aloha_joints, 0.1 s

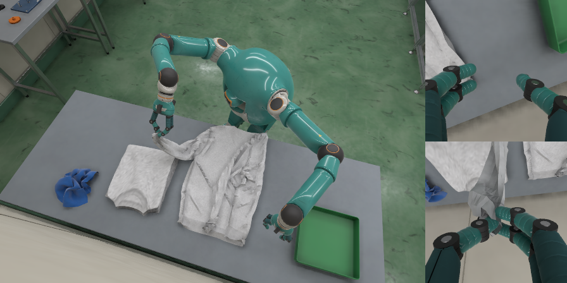R joints 136 46 -74 81 -89 76 130, 609 34 360, 52 28 -81, -48 88 0, 0, tips 0 -5 143, 12 6 146, -12 5 145. L joints 80 106 -58 76 -78 87 89, 455 618 162, 6 6 -100, -9 99 6, 49, tips 0 34 146, 12 -32 146, -12 -33 147. Torso joints 405. Base. Camera 755 558 1218, -30 -36 -88, -78 62 1
[1.396, 1.855, -1.007, 1.326, -1.357, 1.525, 1.549, 0.39, 0.000, 0.034, 0.146, 0.012, -0.032, 0.146, -0.012, -0.033, 0.147, 2.382, 0.796, -1.298, 1.410, -1.546, 1.331, 2.274, 0.00, 0.000, -0.005, 0.143, 0.012, 0.006, 0.146, -0.012, 0.005, 0.145, 0.405, 0.000, 0.000, 0.000]

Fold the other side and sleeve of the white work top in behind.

[1.396, 1.854, -1.007, 1.325, -1.357, 1.525, 1.549, 0.39, 0.000, 0.034, 0.146, 0.012, -0.033, 0.146, -0.012, -0.032, 0.147, 2.344, 0.796, -1.316, 1.345, -1.572, 1.309, 2.247, 0.00, 0.000, 0.005, 0.138, 0.012, -0.002, 0.142, -0.012, -0.003, 0.141, 0.405, 0.000, 0.000, 0.000]
